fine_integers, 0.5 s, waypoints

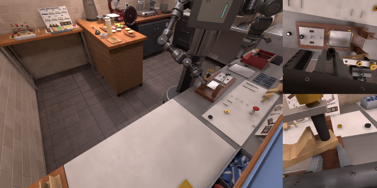R 548 99 977, 42 83 -37, 89 -45 0, 32. L 420 261 1172, 0 0 -100, 82 -57 0, 17. Base. Camera 1437 -86 1580, -65 -27 -71, -39 92 0
54828,9910,97732,-18747,-11578,-12771,3155,41962,26078,117175,27862,14488,-27,1671,0,0,0

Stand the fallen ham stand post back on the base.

54822,9913,97813,-18741,-11542,-12765,2205,44355,31269,110419,30785,7545,3603,0,-3,0,1
